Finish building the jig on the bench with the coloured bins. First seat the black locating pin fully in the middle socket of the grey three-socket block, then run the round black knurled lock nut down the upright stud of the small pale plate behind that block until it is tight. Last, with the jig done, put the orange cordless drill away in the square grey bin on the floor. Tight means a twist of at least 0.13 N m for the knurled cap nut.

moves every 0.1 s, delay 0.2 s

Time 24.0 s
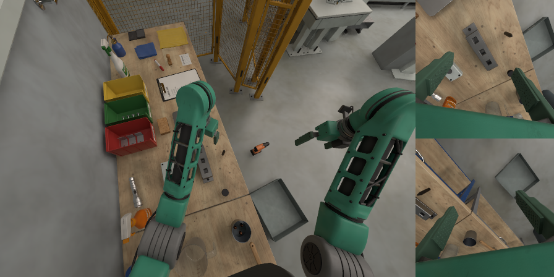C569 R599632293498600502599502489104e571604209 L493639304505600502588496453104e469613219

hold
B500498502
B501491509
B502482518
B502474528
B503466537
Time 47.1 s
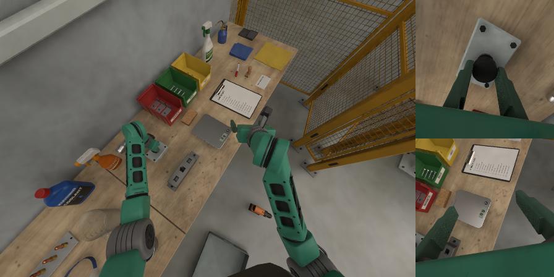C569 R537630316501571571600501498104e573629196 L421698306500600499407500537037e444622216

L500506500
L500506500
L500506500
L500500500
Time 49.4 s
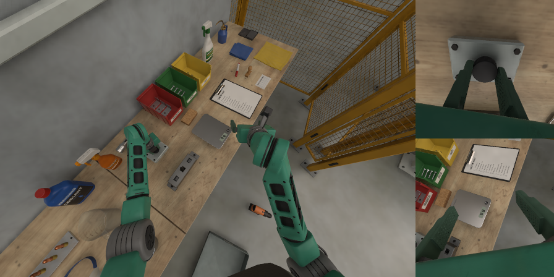C569 R537630316501571570600501498104e573629196 L421701306499600500576501565037e445621216

L500500503501558500500
L501500503501557500500
L501500503500558500500
L501500503500558499500
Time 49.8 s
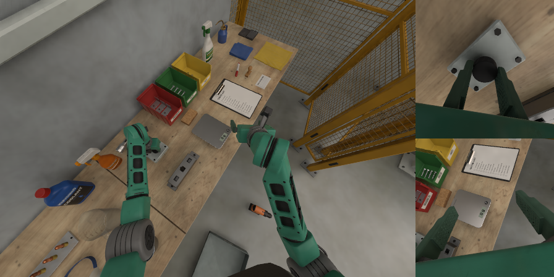C569 R537630316501571570600501498104e573629196 L421701306500600500600500491037e444621216

L502500503500558499500
L502500503500558499500
L502500503500558499500
L502500502500558499500
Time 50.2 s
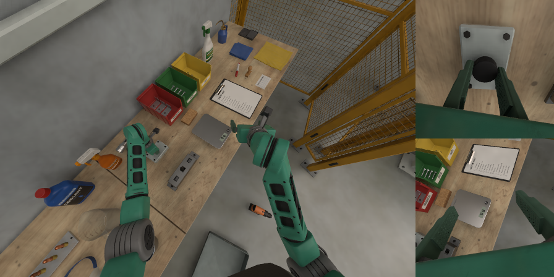C569 R537630316501571570600501498104e573629196 L421701306500600500563500422037e444620216

L502500502500557499500
L502500502500554499500
L502500502500536499500
hold
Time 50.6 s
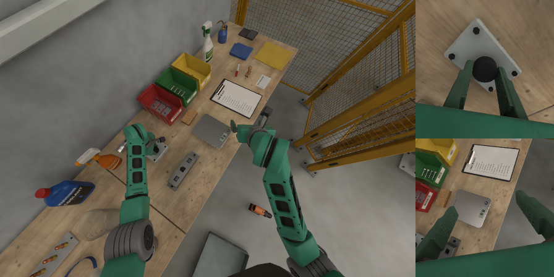C569 R537630316501571571600501498104e573629196 L421701306500600500489500401037e444620216

L502500501500503500500
hold
hold
L501500500
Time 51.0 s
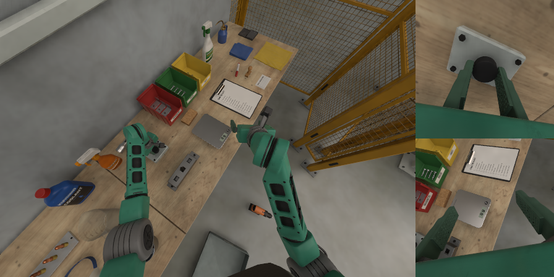C569 R537630316501571571600501498104e573629196 L421701306500600500459500409037e444619216

hold
hold
hold
L500500500
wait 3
L500500500500500500515
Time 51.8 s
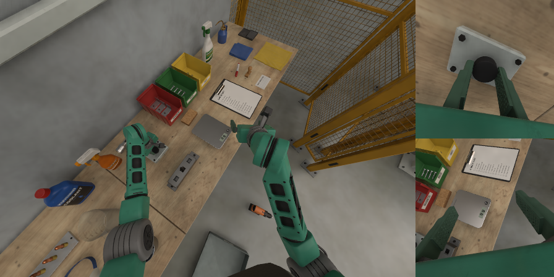C569 R537630316501571571600501498104e573629196 L421701306500600500458500409037e444619216

L500500500500500500513
hold
hold
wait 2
L501500500500495500500
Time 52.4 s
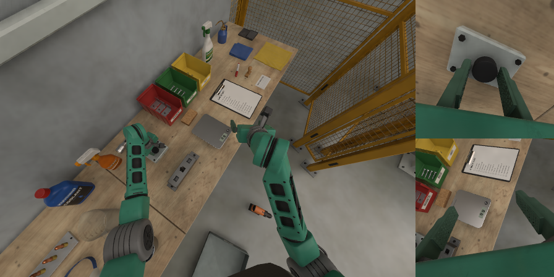C569 R537630316501571571600501498104e573629196 L421701306500600500458500409049e444619216

L501500501500476499500
L502500501500456499500
L501500501500445500500
L501500500500442500500
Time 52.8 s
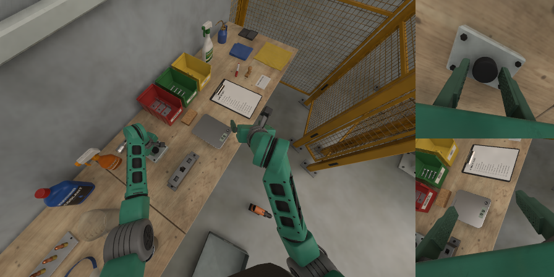C569 R537630316501571571600501498104e573629196 L421701306500600500470500405050e444619216

L500500500500442500500
L499500500500442500500
L500500500500442500500
L500500500500442500500
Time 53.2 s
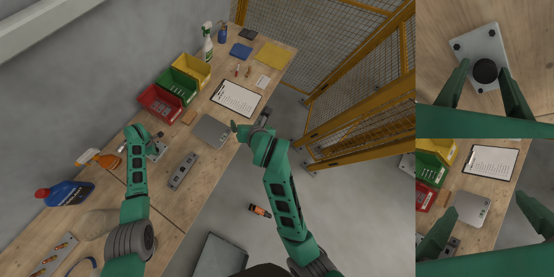C569 R537630316501571571600501498104e573629196 L421701307500600501545501411050e444620216

L500500500500442500500
L500500500500442500500
L500500500500442500500
L500500500500443500500
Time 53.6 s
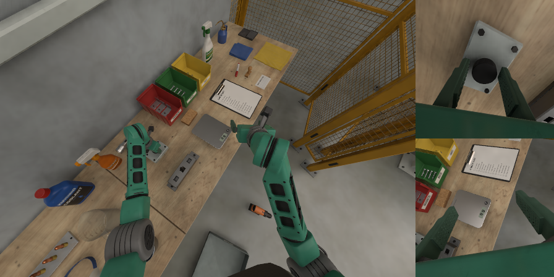C569 R537630316501571571600501498104e573629196 L421701307500600501596500471050e444620216

L500500500500442500500
L500500500500442500500
L500500500500442500500
L500500500500442500500
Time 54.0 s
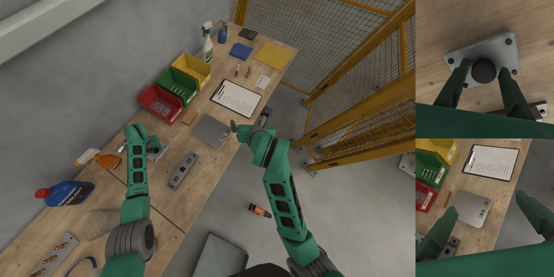C569 R537630316501571571600501498104e573629196 L421701307499600500588500548050e444621216

L500500500500442500500
L500500500500442500500
L500500500500442500500
L500500500500442500500
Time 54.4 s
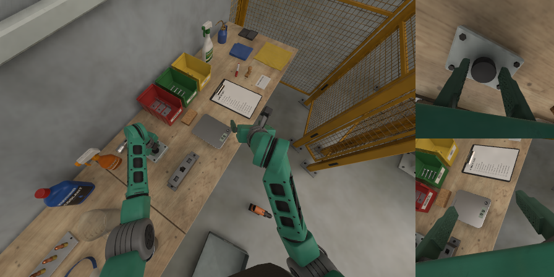C569 R537630316501571571600501498104e573629196 L421701307500600500526500597050e444621216

L500500500500442500500
L500500500500443500500
L500500500500442500500
L500500500500442500500
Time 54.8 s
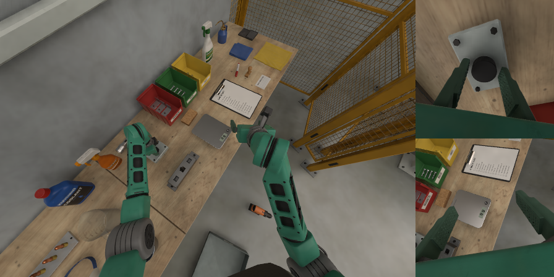C569 R537630316501571571600501498104e573629196 L421701307500600500448500586050e444621216

L500500500500442500500
L500500500500443500500
L500500500500442500500
L500500500500447500500
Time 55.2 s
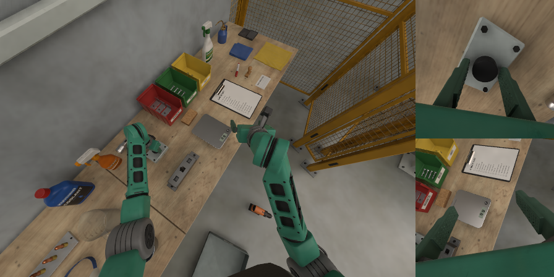C569 R537630316501571571600501498104e573629196 L421701307500600500403500523050e444621216

L500500500500466500500
hold
hold
L500500500500500500460
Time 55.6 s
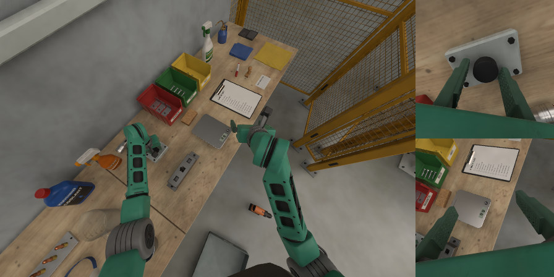C569 R537630316501571571600501498104e573629196 L421701307500600500410500456050e444621216

L500500500500500500460
L500500500500500500460
hold
L500500500500500500460
L501500500500500500462
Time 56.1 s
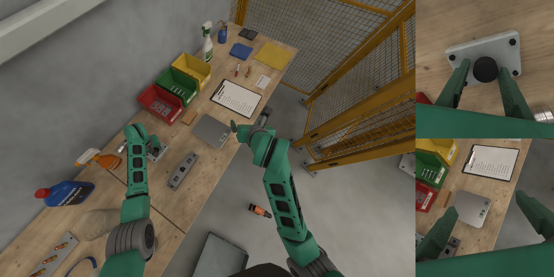C569 R537630316501571571600501498104e573629196 L421701307500600500411500454045e444621216

hold
hold
hold
hold
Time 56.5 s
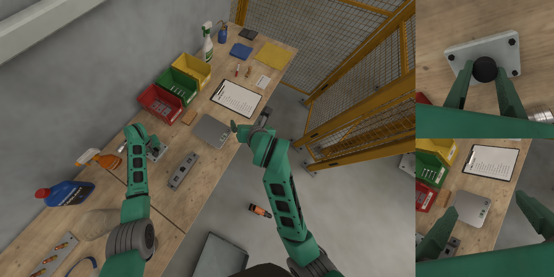C569 R537630316501571571600501498104e573629196 L421701306500600500411500454037e444621216

L501499500500522499500
L501499500500544499500
L501499500500555500500
L501499500500556500500
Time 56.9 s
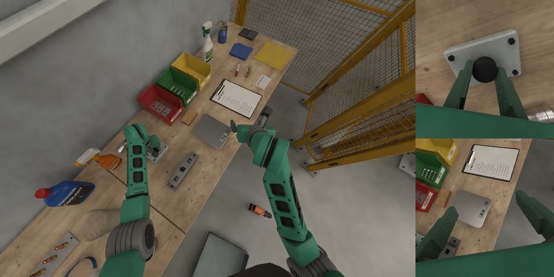C569 R537630316501571571600501498104e573629196 L421701306500600500407500463037e444621216

L501499500500556500500
L500499500500557500500
L500499500500557500500
L500499500500556500500
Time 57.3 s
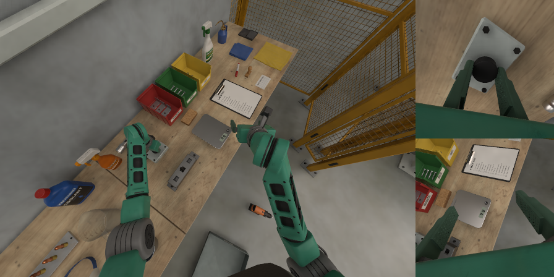C569 R537630316501571571600501498104e573629196 L421701306500600500407500537037e444621216

L500499501500557500500
L500499501500556500500
L499499501500556500500
L499499501500556500500
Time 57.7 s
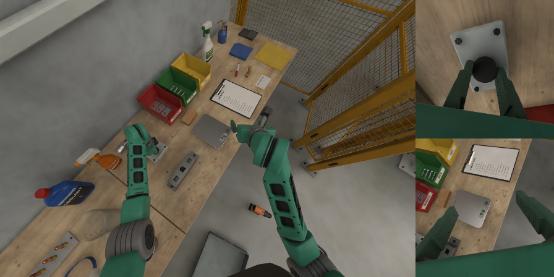C569 R537630316501571571600501498104e573629196 L421701306500600500461500592037e444621216

L499499502500556500500
L499499502500557500500
L499499502500557500500
L499499502500556500500
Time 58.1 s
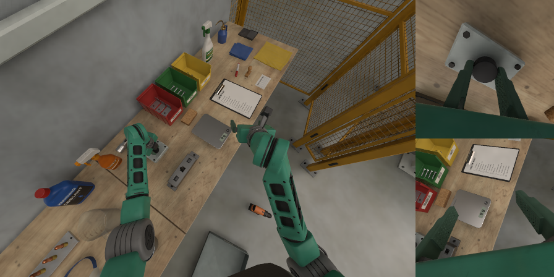C569 R537630316501571570600501498104e573629196 L421701306500600500536500593037e444621216

L500499503500556500500
L500499503500556500500
L500499503500556500500
L500499503501553500500
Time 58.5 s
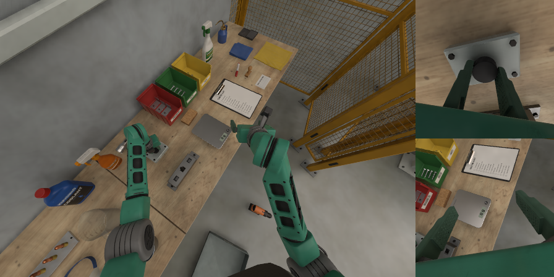C569 R537630316501571570600501498104e573629196 L421701306500600500592500540037e444620216

L500499503501535500500
hold
L501499503501503500500
hold
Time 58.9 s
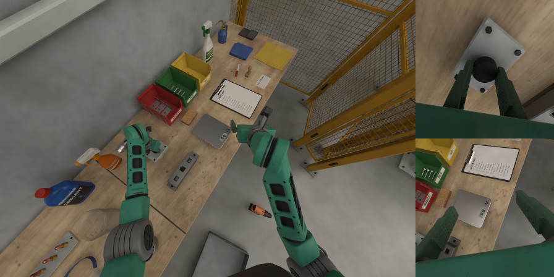C569 R537630316501571570600501498104e573629196 L421701306500600500597500474037e444620216

hold
L501499503501513500500
L501499503501526500500e500502500
L501499503501531500500
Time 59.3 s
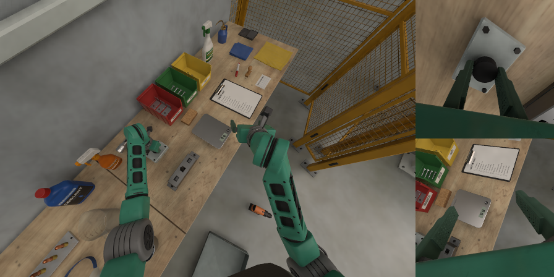C569 R537630316501571570600501498104e573629196 L421701306500600500596500472037e444620216

L501499503501530500500
L501499503501527500500
L502499503501524500500
L502499503501520500500
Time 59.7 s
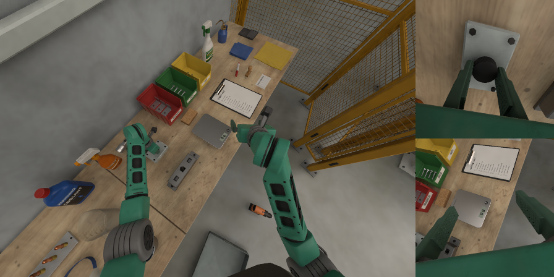C569 R537629316501571570600501498104e573629197 L421701306500600500579500438037e444619216

L502499503501515500500
L502499503501509500500
hold
hold
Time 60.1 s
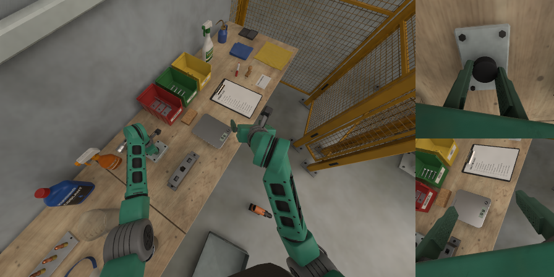C569 R537629316501571570600501498104e573629197 L421701306500600500559500419037e444619216

L501500501500500500500
hold
hold
hold
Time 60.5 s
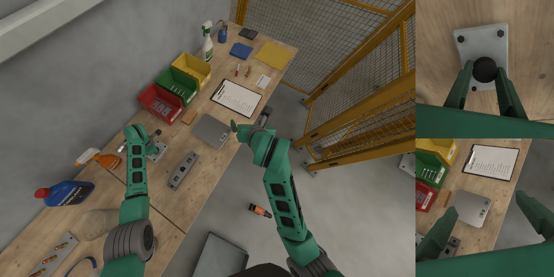C569 R537629316501571571600501498104e573629196 L421701306500600500556500417036e444619216

L500500501
hold
hold
hold
L500500501500500500519
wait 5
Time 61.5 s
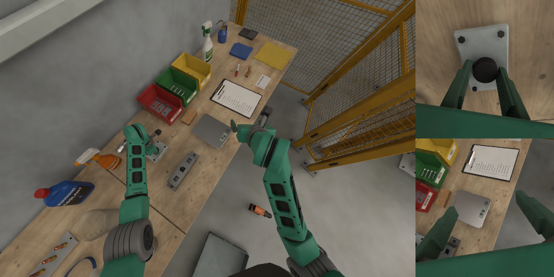C569 R537629316501571571600501498104e573629196 L421701306500600500556500417044e444619216

L500500499
L501496500501498500500
L501489501502494500500
L501481502502489500500
